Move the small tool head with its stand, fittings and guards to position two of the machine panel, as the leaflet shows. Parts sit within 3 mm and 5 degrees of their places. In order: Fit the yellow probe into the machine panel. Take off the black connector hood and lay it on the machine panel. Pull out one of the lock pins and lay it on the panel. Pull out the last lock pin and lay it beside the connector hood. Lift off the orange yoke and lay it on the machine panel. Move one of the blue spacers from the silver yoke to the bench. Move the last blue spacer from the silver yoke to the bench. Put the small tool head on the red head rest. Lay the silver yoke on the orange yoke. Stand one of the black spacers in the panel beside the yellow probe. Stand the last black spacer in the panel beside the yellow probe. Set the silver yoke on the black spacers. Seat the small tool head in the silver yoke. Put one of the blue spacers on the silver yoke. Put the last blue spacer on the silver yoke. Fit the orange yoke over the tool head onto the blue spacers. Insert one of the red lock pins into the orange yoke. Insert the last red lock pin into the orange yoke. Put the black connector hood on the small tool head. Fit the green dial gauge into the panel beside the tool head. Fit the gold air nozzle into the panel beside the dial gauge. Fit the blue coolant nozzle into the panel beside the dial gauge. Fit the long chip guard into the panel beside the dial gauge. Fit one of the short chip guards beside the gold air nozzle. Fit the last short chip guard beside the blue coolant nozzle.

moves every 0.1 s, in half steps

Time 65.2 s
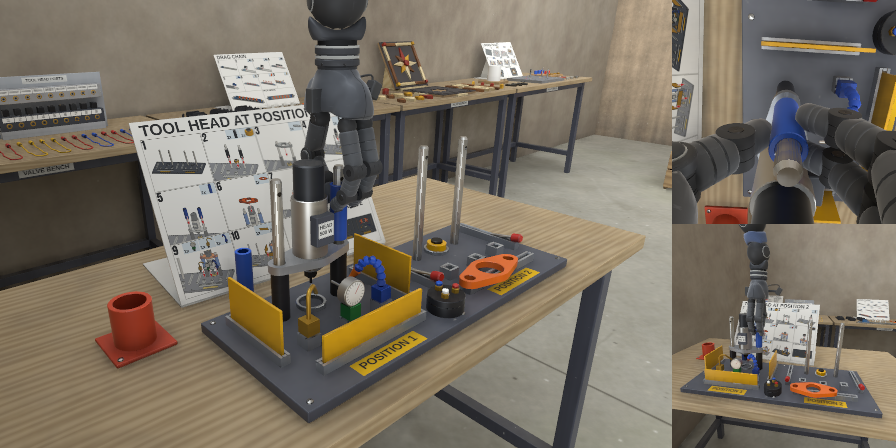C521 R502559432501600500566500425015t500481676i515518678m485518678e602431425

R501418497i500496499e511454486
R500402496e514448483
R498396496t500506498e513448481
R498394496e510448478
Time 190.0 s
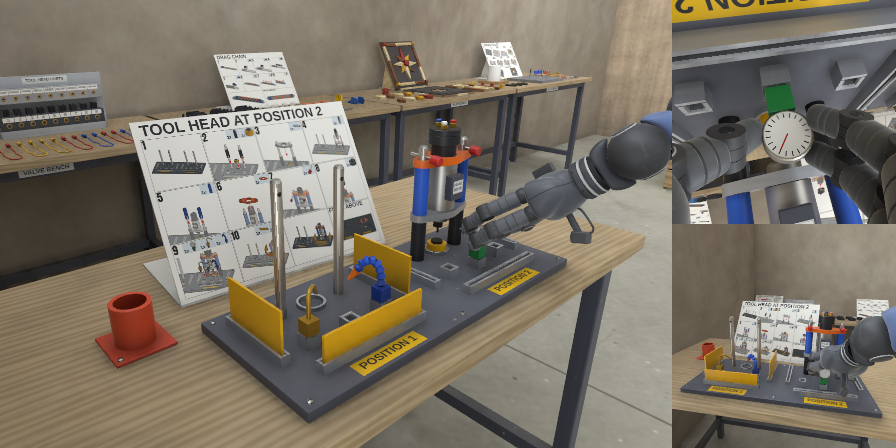C521 R564587455438565544428475435029t500475676i515525678m485527678e716481403

R500498496500500500500
hold
R499500498t500506498i500495498m500494498
R499498498t500502500i500498500m500498500
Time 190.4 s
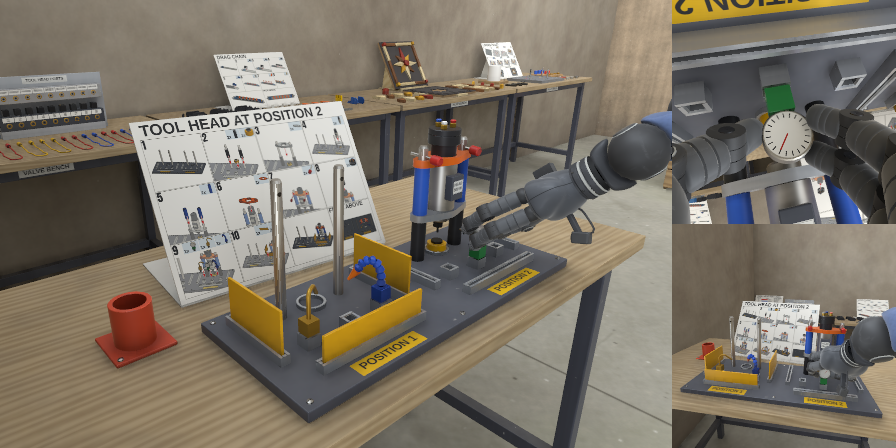C521 R564587455438565544428475435029t500474676i515525678m485527678e716481403

R500498496t500499500i500501500m500501500
Rt500498500i500502500m500502500
R503494497t500497500i500503500m500503500
R511480491t500496500i500505500m500504500
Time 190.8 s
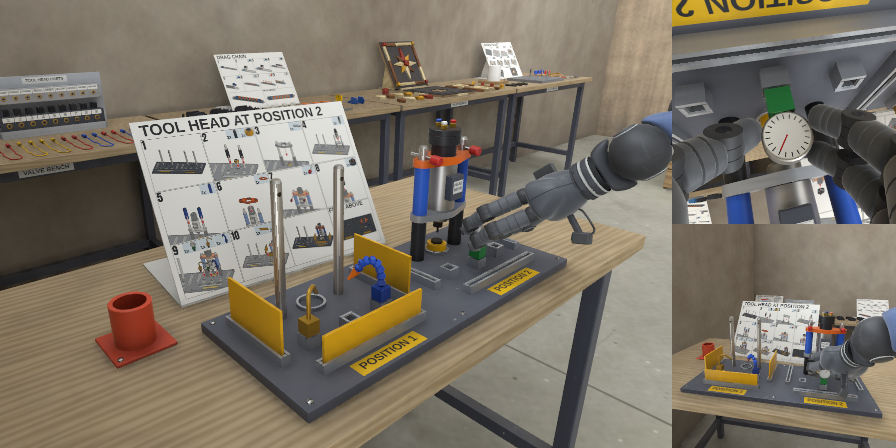C521 R564587454438565544428475435034t500472676i515528678m485529678e717481403

R522462481i500504500
R528440470504498494500t500497500m500502500
R523424459506494484500t500498500
R506408440509490476500t500498500i500501500e510460493
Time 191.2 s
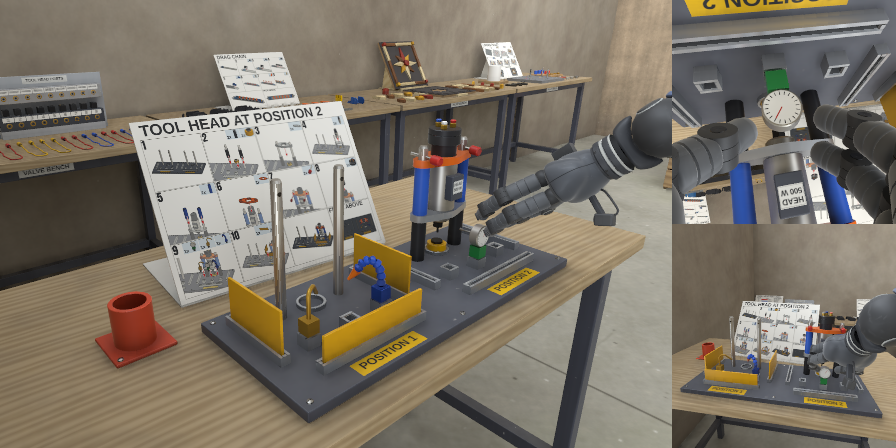C521 R570576449440567544428480434041t500468676i515531678m485532678e724479397

R485404423508488470500e478454519
R468410414510484465500e443444550
R457422414511484462500e409442571
R453448425509486465500e386440582
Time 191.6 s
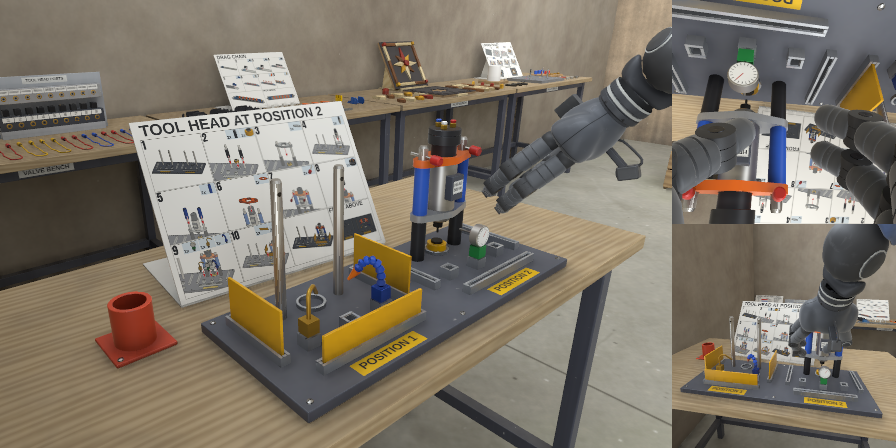C521 R565559434451575544433500425043t500467676i515532678m485532678e714468405

R453462434508486468500
R453472440506488469500
R455474444505488472500
R451478445505488472500e352424556
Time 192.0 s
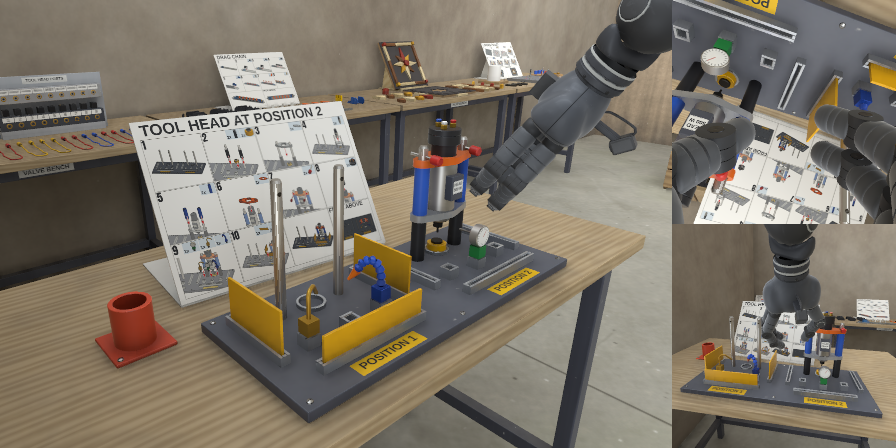C521 R556553421462582544443516420043t500467676i515532678m485532678e687455420

R448484449505486472500e347426545
R447486449505486472500
R447486449503486472500
R443488451502486471500
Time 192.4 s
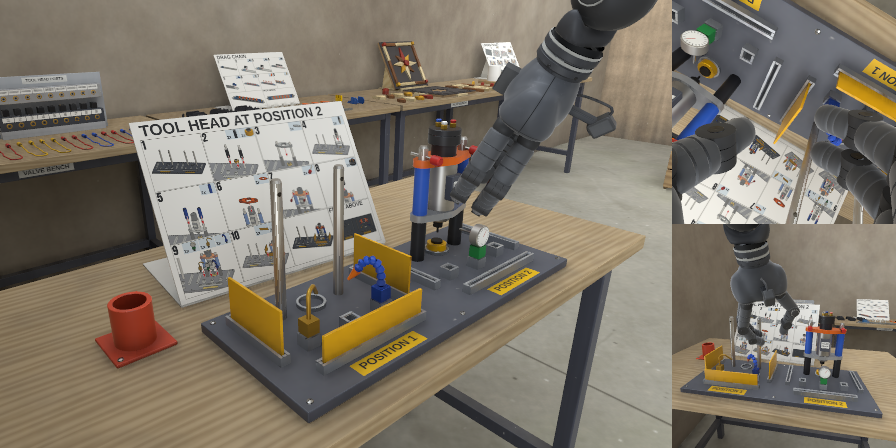C521 R546551412473586543456528415043t500467676i515532678m485532678e655441428

R437490452501484469500e343444507
R433492453499482470500e346452495
R429492453499482468500e350460488
R420494455498480466500e347470481
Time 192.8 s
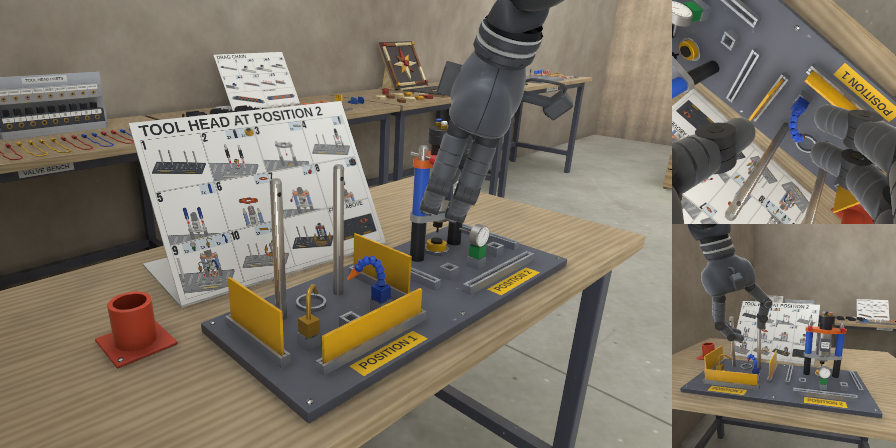C521 R533549403487591540474536410043t500467676i515532678m485532678e622430427

R414496455497478464500e346478475
R407500459495476465500e350488469
R401506461493476466500e350492460
R398516467493476466500e353496452
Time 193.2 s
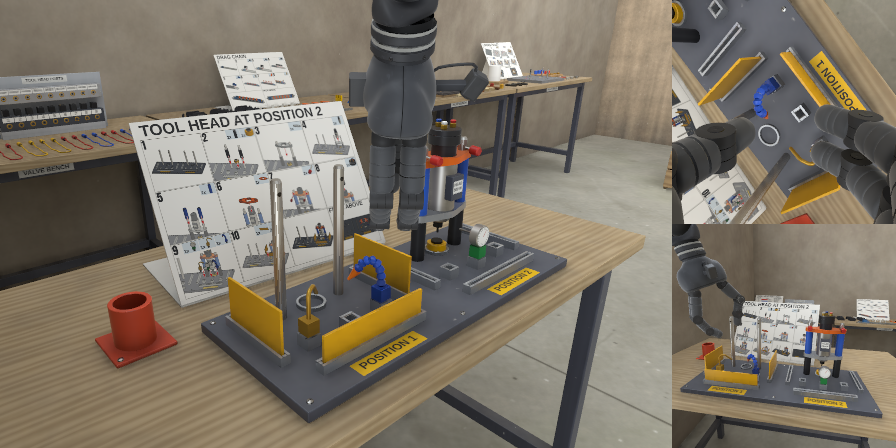C521 R515550394504593536499536407043t500467676i515532678m485532678e589425420

R397534476491474465500e355510447
R404554486489474466500e363520445
R422576498489478470500e369508434
R439592506490480474500e381516435
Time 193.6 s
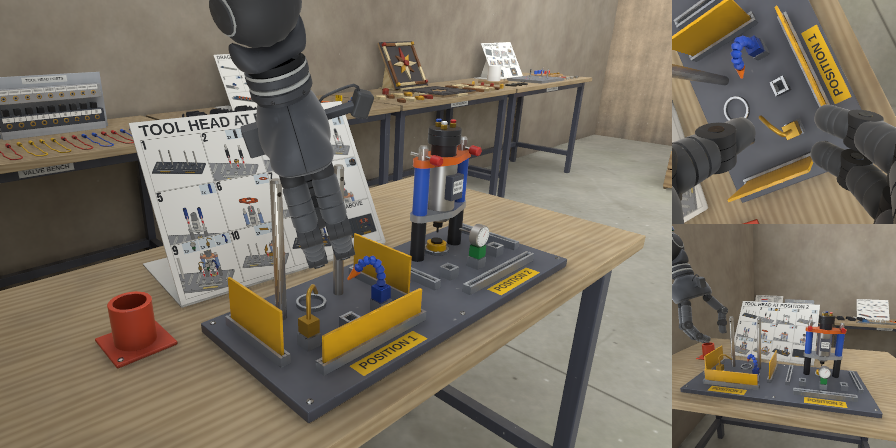C521 R496561392522592531524526406043t500467676i515532678m485532678e559427407

R460596509490482478500e401522441
R478596510490484483500e425540459
R490578511492488488500e452546480
R497558508495492494500
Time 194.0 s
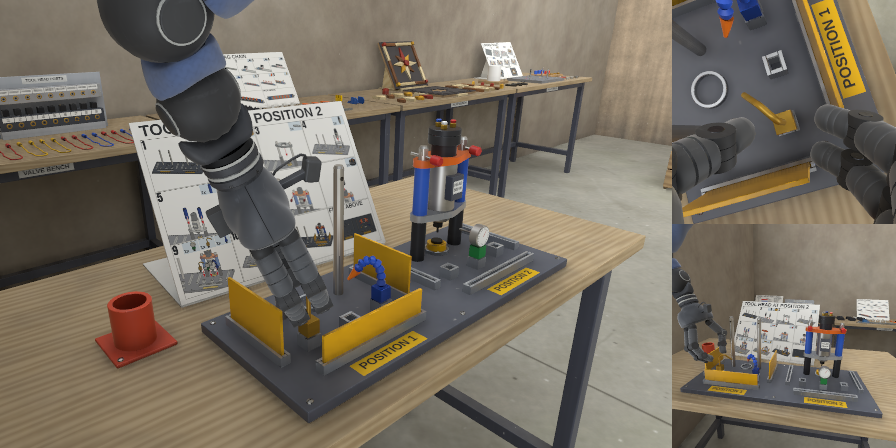C521 R490581394533590528537515408043t500467676i515532678m485532678e541434398

R502528504
R502508499500498500500
hold
hold
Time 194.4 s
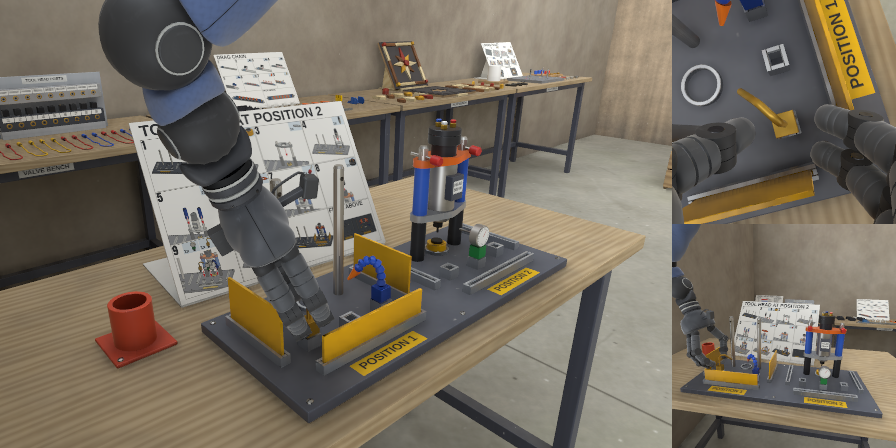C521 R490585395534590527539513409043t500467676i515532678m485532678e540437398

R499500498t500503500i500497500m500496500
R499502498t500510500i500490500m500489500
R499514498504500498500t500503500i500498500m500497500
R497524499t500502500i500498500m500497500
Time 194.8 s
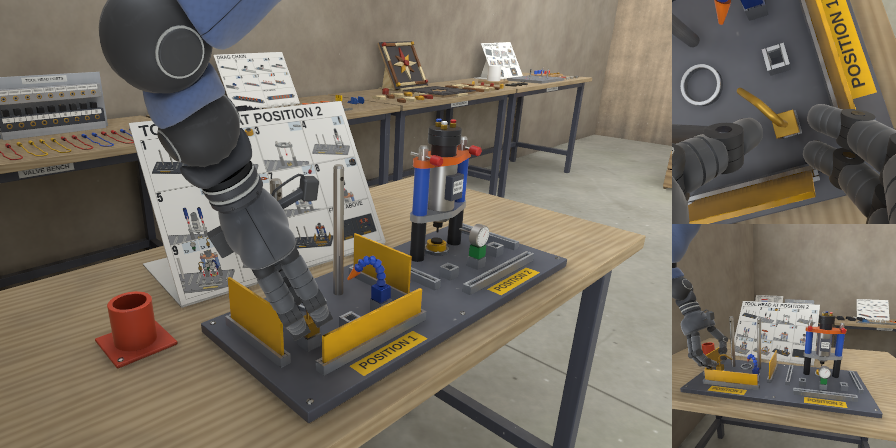C521 R490586395534590528539514409031t500473676i515526678m485526678e539438398

R498530501504500498500t500501500i500499500m500499500
R501526502t500505499i500496499m500495499
R502516499t500503500i500497500m500496500
Rt500501500i500499500m500499500
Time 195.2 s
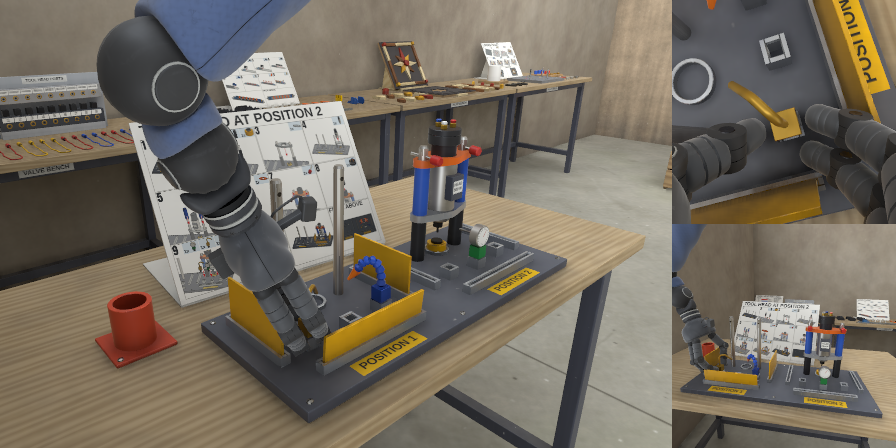C521 R490592395535589529539515409026t500475676i515524677m485523678e537442397

Rt500504499i500497499m500497499
Rt500501500i500500501m500499500
R499498498t500503499i500498499m500497499
Rt500503501i500495501m500496501
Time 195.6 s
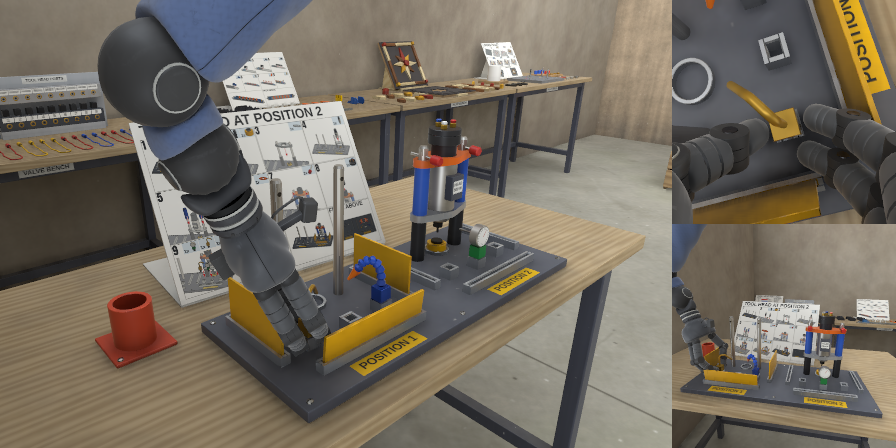C521 R490592395534589529539515409023t500477676i515524678m485521678e537442397

R499500498i500490500
Rt500503501i500495501m500496501
R499498498t500504500i500495500m500495500
Rt500501499i500498499m500498499
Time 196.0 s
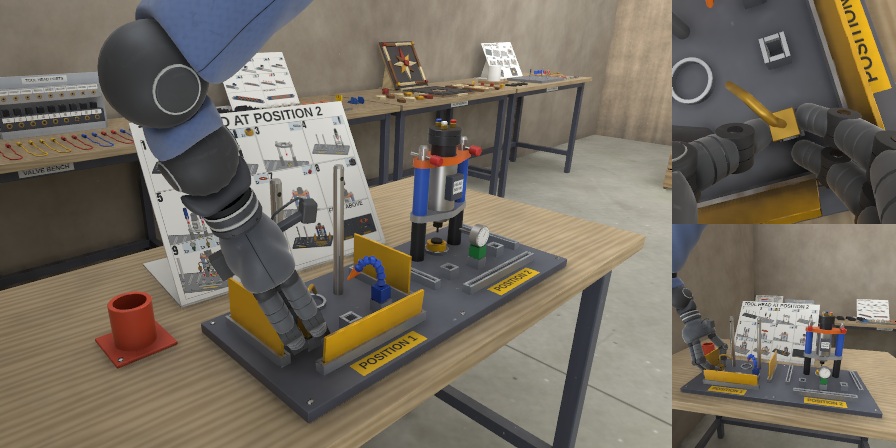C521 R490592395534589529539515409015t500480677i515518679m485517679e537443397

R499498498t500504498i500495498m500497498
Rt500507497i500492497m500495498
Rt500509497i500492497m500495498
Ri500491497
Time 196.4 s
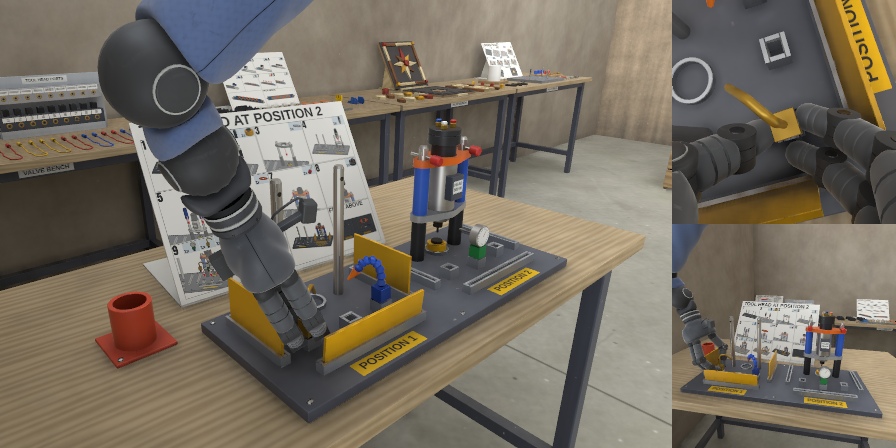C521 R490592396534589529539515409010t500482676i515517678m485512676e537443397

Ri500490497m500497499
hold
R501492497502504504500
R501486497502508505500i500489496m500499500
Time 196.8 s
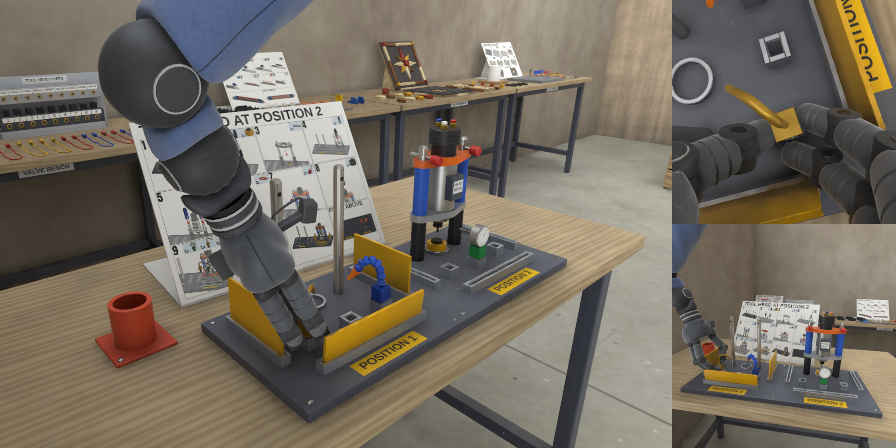C521 R490592396534589529538515409008t500483676i515518679m485509675e538442398

R501474497
R501462497
R503458497
R508460494e507472497
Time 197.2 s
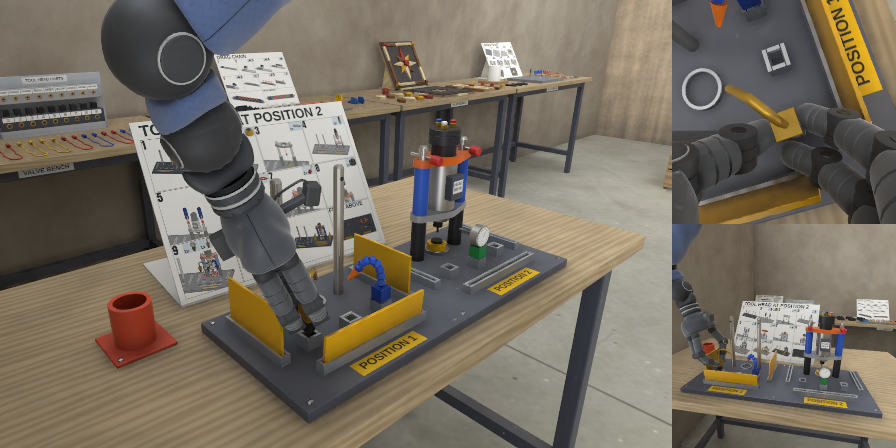C521 R490586395533590529535517408008t500483676i515518679m485509676e540438399

R526464490
R547464488e523450498
R572458494e537430499
R588450504e558432511
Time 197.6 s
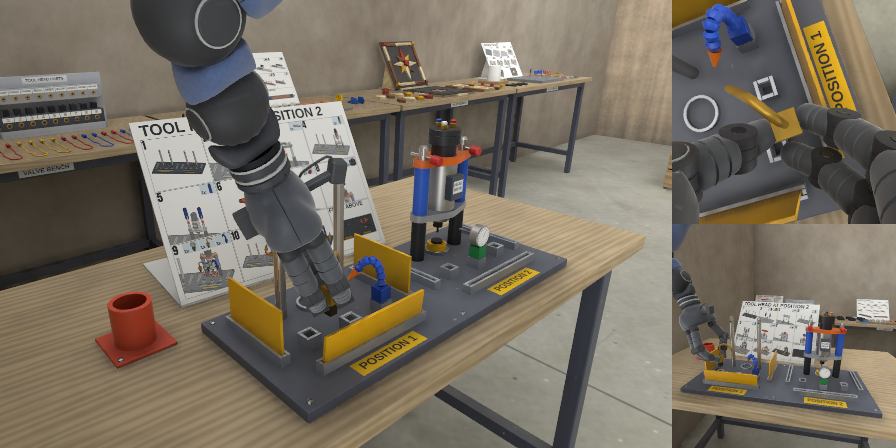C521 R500578394533590529535517408008t500483676i515518679m485508676e546427398

R598446524e582444531
R602452546e594454539
R597462570e598464542
R589478585e596480542
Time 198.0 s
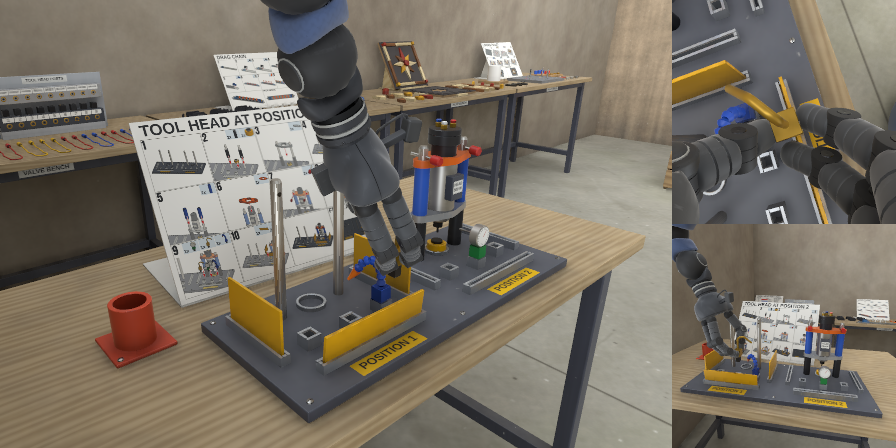C521 R520569403533590529535517408008t500483676i515518679m485508676e565415405

R577496597e584498541
R570512602
R560528600e572538549
R555540598
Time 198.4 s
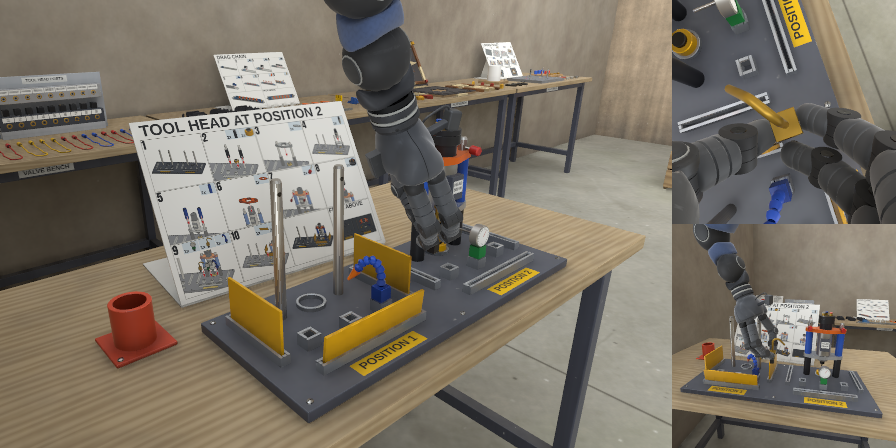C521 R535571424533590528535516408008t500483676i515518679m485508676e583417414

R551550593
R541554580e541562538
R530548561e530560533
R522540543i500488495e526558528
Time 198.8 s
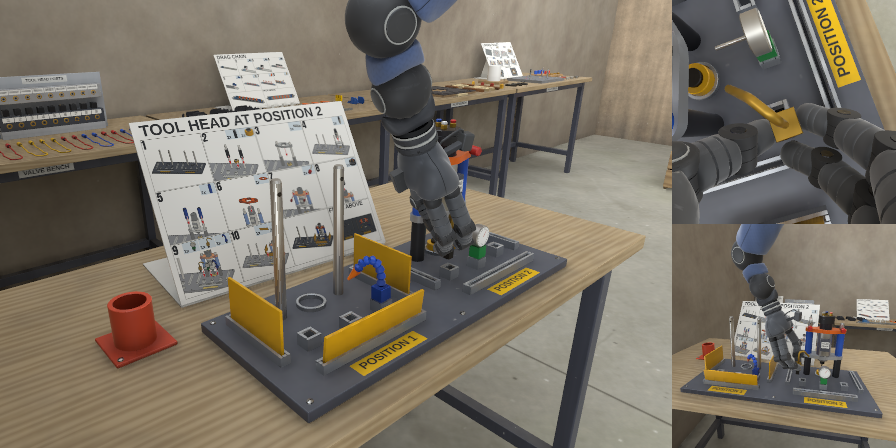C521 R545583442534590528535515408008t500483676i515518679m485508676e592428422

R510520522e517542519
R502506505
hold
hold
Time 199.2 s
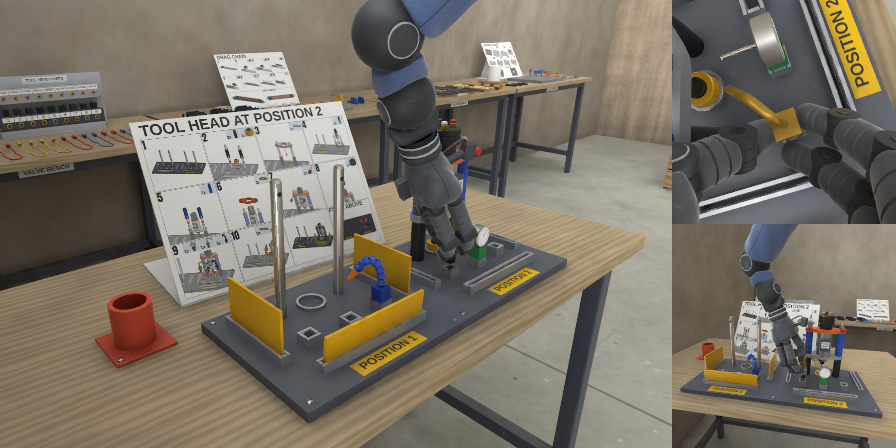C521 R546586445533590529535516408007t500483676i515517678m485508676e595432424

R497504497501504497500
R497512499500508496500
R497518499498506496500
R497518499
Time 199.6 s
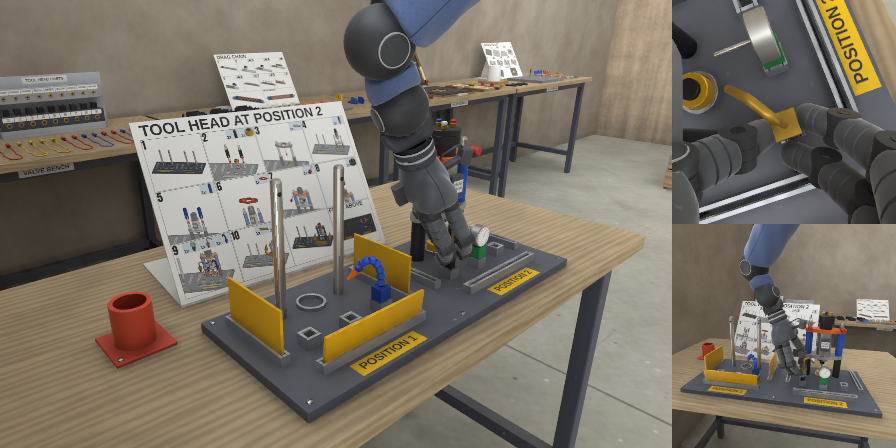C521 R546588445536589527532515407007t500483676i515517678m485508676e592435425

R498520496
R500520496
R499512498
R499502498
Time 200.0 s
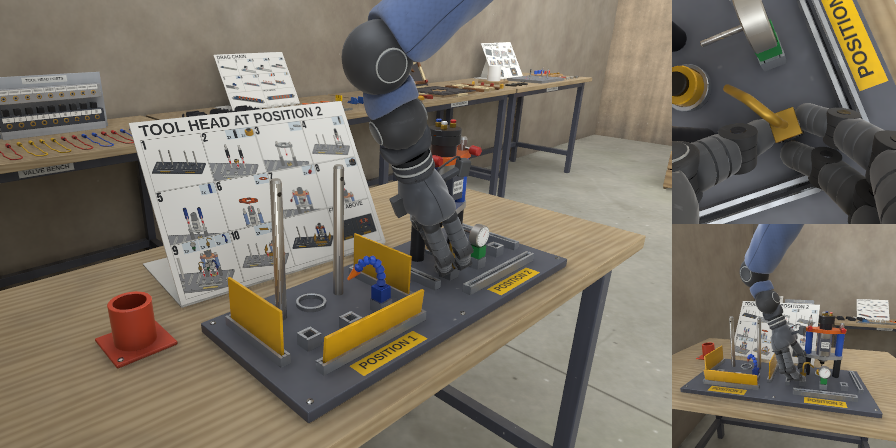C521 R546592445536589527532515407008t500483676i515517678m485509676e591438425

hold
hold
Rt500505499i500491497m500499500
R501498497t500502500i500497499m500499500
Rt500499500i500501500m500501500
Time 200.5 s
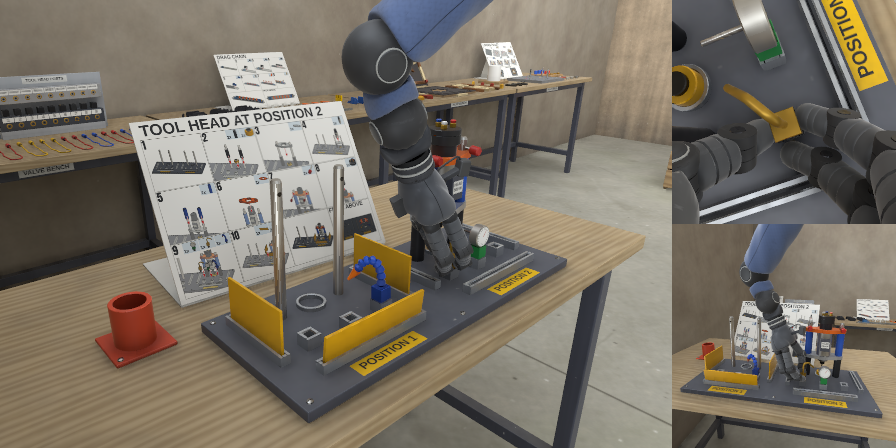C521 R546592445536589527532515407008t500482676i515517678m485508676e591438425

R500494496t500498500i500502500m500503500
R499474494t500497499i500503500m500504500
R499450492t500497499i500503499m500504500
R495436489i500503500m500503500
